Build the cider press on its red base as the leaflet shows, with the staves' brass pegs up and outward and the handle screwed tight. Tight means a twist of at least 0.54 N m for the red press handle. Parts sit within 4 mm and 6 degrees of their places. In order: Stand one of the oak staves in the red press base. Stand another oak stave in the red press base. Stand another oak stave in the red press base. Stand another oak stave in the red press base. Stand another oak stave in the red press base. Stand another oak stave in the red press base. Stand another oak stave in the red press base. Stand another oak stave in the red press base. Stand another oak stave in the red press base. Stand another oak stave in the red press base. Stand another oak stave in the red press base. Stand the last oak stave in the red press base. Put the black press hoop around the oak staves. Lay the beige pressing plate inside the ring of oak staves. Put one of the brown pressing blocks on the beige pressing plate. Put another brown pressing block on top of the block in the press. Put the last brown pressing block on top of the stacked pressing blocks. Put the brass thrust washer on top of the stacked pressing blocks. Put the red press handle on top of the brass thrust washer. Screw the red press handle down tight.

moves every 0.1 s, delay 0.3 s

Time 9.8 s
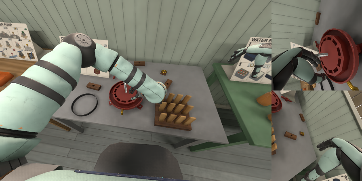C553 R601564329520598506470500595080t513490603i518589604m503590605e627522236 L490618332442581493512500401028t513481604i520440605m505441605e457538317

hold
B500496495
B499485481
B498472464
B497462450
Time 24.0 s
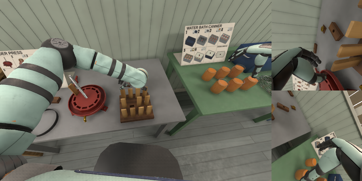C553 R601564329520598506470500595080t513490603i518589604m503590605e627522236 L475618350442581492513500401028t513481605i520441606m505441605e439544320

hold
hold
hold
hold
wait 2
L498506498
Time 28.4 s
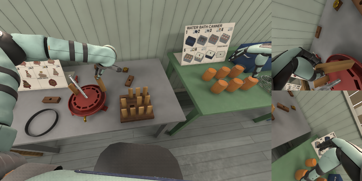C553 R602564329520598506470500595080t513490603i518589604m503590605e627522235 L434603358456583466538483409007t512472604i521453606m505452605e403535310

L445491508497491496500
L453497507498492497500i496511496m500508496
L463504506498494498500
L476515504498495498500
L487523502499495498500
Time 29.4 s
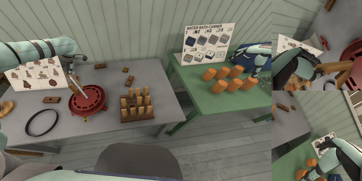C553 R602564329520598506470500595080t513490603i518589604m503590605e627522235 L394610365478583449558469424007t512472604i520453606m505452605e391542303

hold
hold
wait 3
L501499499
hold
L500498499
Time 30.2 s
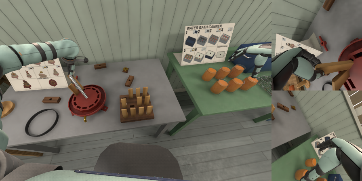C553 R601564329520598506470500595080t513490603i518589604m503590605e627522235 L395610365477583449557469424007t512472604i520453606m505452605e391542303

hold
L499500499501499499500
L497503498503498499500
L497504498503498500500
L499503498
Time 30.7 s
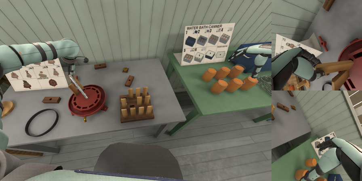C553 R601564329520598506470500595080t513490603i518589604m503590605e627522235 L395611365478583449558469424007t512472604i520453606m505452605e391542303

L498502499
L496501501
L496500501501500501500
L499498499503501504500
L503497495506501507500
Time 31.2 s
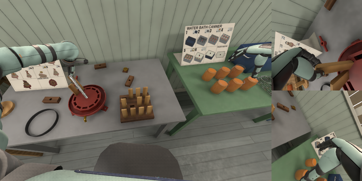C553 R602564329520598506470500595080t513490603i518589604m503590605e627522235 L393613365479585451559471425007t512472604i520453606m505452605e390543303

L509497491508501511500
L514497489508501514500
L517498489508500514500t502483494i499510496
L515500491507500511500
L510501494504500507500
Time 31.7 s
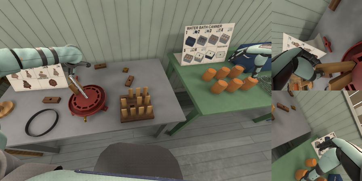C553 R602564329520598506470500595080t513490603i518589604m503590605e627522236 L396612363464585461561490421007t512472604i520453606m505452605e390542303

L505501496
L503502497
L501502498
L500500498
hold
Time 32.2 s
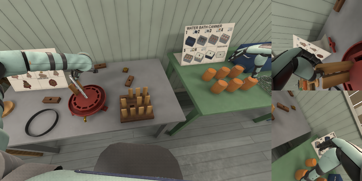C553 R601564329520598506470500595080t513490603i518589604m503590605e627522235 L401613360455583467561502421007t512472604i521453606m505452605e392542305

hold
L500503499
L500506499
L500507499
L499508499
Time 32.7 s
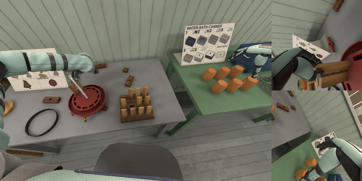C553 R601564329520598506470500595080t513490603i518589604m503590605e627522235 L401614360455583467561502421007t512472604i521453606m505452605e393542305

L499507499
L500504499t501487496i497508497m500505498
L500501499t500496499i499503499m500502499
L500500499t500501500i500499500m500499500
Lt500501500
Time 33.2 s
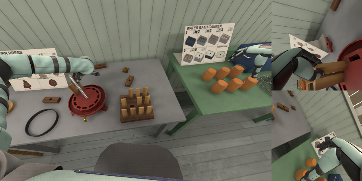C553 R601564329520598506470500595080t513490603i518589604m503590605e627522235 L401619360455583467561502421007t512472604i521453606m506452605e393545306

Lt500501500i500498500m500498500
Lt500502500i500497500m500497500
Lt500505500i501492500m500494500
Lt500508499i500489499m500491500
Lt500505499i499492499
Lt500502500
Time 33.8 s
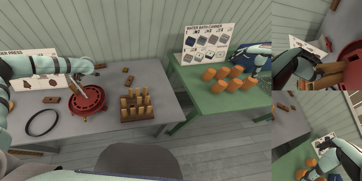C553 R601564329520598506470500595080t513490603i518589604m503590605e627522235 L401619360455583467561502421013t512475605i521450606m505449605e393545306

hold
hold
L500497499
L500488498
L500478498501501500500
L502474498500502500500
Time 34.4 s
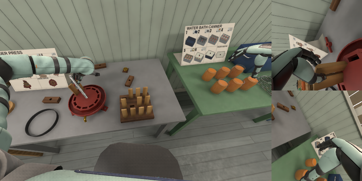C553 R601564329520598506470500595080t513490603i518589604m503590605e627522235 L401619360455583467561502421027t512481605i521441605m506441605e393545306

L506475498500503500500m500499500
L518484497500504500500
L532494496499505500500
L544502495499507501500
L553505494499509501500
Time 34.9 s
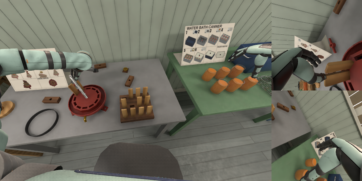C553 R602564329520598506470500595080t513490603i518589604m503590605e627522236 L404608360454583469558503419027t512481605i521441605m506441605e392539304

L557506494499510500500
L559506493499510500500
L559506492499510500500
L557507493500510500500
L557507493500510500500
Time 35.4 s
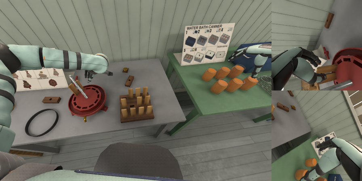C553 R601564329520598506470500595080t513490603i518589604m503590605e627522235 L430610357449582476545502411028t512481605i521441605m506440605e408540314

L558507493499510500500
L558507493499510500500
L557507493500510499500
L552507493500509499500
L545506494500508500500
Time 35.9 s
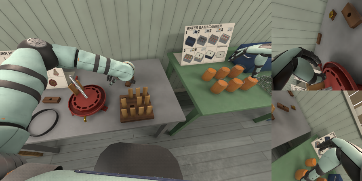C553 R601564329520598506470500595080t513490603i518589604m503590605e627522235 L466615354443581486525501403028t512481605i521441605m506440605e432544320

L533503495500506500500
L521501496500504499500
L509500498
hold
hold
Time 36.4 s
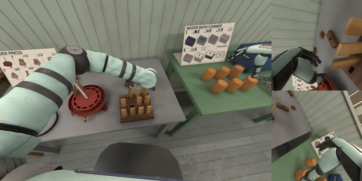C553 R601564329520598506470500595080t513490603i518589604m503590605e626522236 L487618351441581492513500401028t512481605i521441605m506440605e450549319

hold
hold
hold
hold
hold
hold
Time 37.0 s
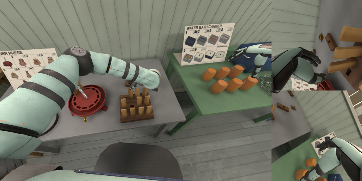C553 R601564329520598506470500595080t513490603i518589604m503590605e627522236 L489619351442581493512500401028t512481605i521441605m506440605e450549319

L497506498
L496513498t501498500i499502500m500502500
L497515499t501496499i499501500m500501500
L499515499t501491498i499503500m500504499
L499514499t500499500i500499500m500501500
L498512499t500495499i500502499m500503499
L498506499t500504501i501500500m500500501
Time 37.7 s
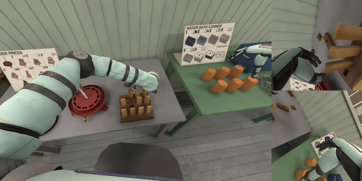C553 R601564329520598506470500595080t513490603i518589604m503590605e627522236 L488625351442581493512500401024t513478604i520442605m506441605e451554319

hold
hold
L499499499t500499500i500501500m500503500
Lt500495500i500504500m500506500
hold
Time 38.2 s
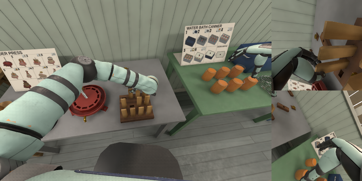C553 R601564329520598506470500595080t513490603i518589604m503590605e627522236 L488629351442581493512500401022t513477604i520443605m506443605e451557318

Li500504500m500506499
Lt500496500i500504500m500506499
Li500504500m500505500
Lt500501500i500504500m500499500
Li500504500m500499500
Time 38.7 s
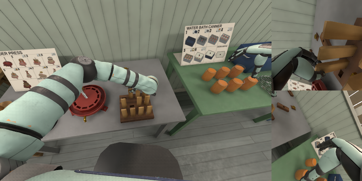C553 R601564329520598506470500595080t513490603i518589604m503590605e627522236 L488629351442581493512500401013t513473604i520447605m506450605e451557318

Li499504500
Lt500498500i499500500m500501500
Lt500491498i499501499m499504499
L499498499t501485495i499504498m499506497
L500494499t502483494i499507497m499508496
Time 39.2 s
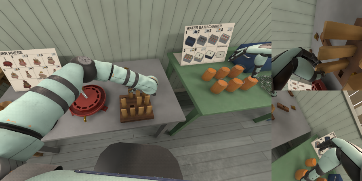C553 R601564329520598506470500595080t513490603i518589604m503590605e627522236 L488629351442581493512500401011t513475605i520452605m506450605e451557318

L501489499i499508497
L500483499t501486495
L499476499499500500500
L494469500498499500500e490482503
L488465502497499499500
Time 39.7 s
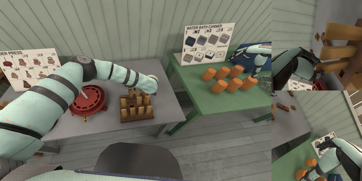C553 R601564329520598506470500595080t513490603i518589604m503590605e627522235 L488626351442581493512500401007t513471604i520451605m505452605e451554319

L476469505496499498500
L463477508496500498500
L451486511495500498500
L443491514494499497500
L440493514494499497500
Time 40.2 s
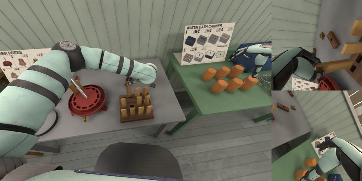C553 R601564329520598506470500595080t513490603i518589604m503590605e626522235 L478610353444582488512494401007t513471604i520451605m505452605e437543320

L439494513494499498500e448504486
L439494513495499498500
L439494513495499498500
L439494513494499498500
L439494513494499497500
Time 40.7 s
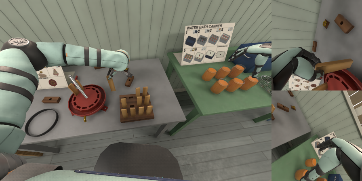C553 R601564329520598506470500595080t513490603i518589604m503590605e627522235 L450607360448583479513483402007t513471604i520451605m505452605e409543314

L441493513495500497500
L446494512496500498500
L458500509497500498500
L471506507497500498500
L485511504
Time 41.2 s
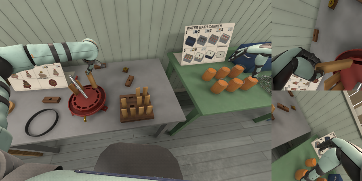C553 R602564329520598506470500595080t513490603i518589604m503590605e627522235 L418604368453583470513473405007t513471604i520451605m505452605e392543304

L496513501
L500508499
hold
hold
hold
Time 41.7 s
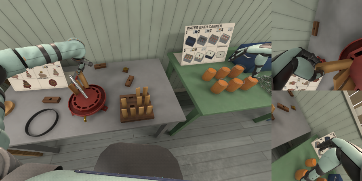C553 R601564329520598506470500595080t513490603i518589604m503590605e627522235 L407609371455583466513469406007t513471604i520451605m505452605e390546303

hold
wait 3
L500501499500502498500
L500504500501504497500
L500504500
L499503500t500486495i498509497m500507497
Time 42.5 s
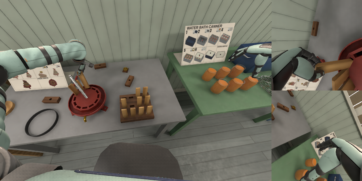C553 R601564329520598506470500595080t513490603i518589604m503590605e627522235 L407610371455583467512469406007t513471604i520451605m505452605e390546303

L498501501500500499500
L497500502
L497499501503500501500
L499498498507501503500
L503497491510501506500
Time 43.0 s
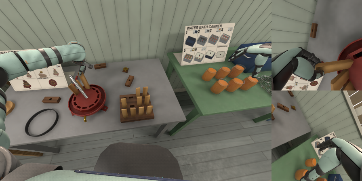C553 R601564329520598506470500595080t513490603i518589604m503590605e627522235 L407612372456584469508469405007t512471604i520452605m505452605e390548302

L507497485513501507500
L509498482515501507500
L509500482514501507500
L506501486509500505500
L504502492504500502500
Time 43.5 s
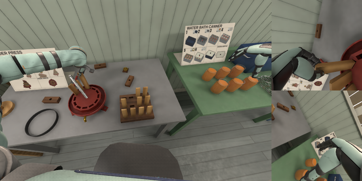C553 R601564329520598506470500595080t513490603i518589604m503590605e627522235 L409612368447584487508490401007t512471604i520452605m505451605e385547299

L503502495501500501500
L502502496
L501501498
hold
hold
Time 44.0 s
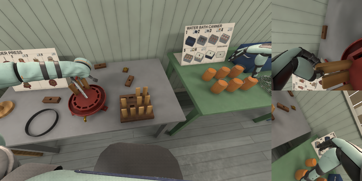C553 R601564329520598506470500595080t513490603i518589604m503590605e627522235 L411613364443582495508500400007t512471604i520452605m505452605e384548298

L499502499
L499506499
L500508499
L500508498
L499507498
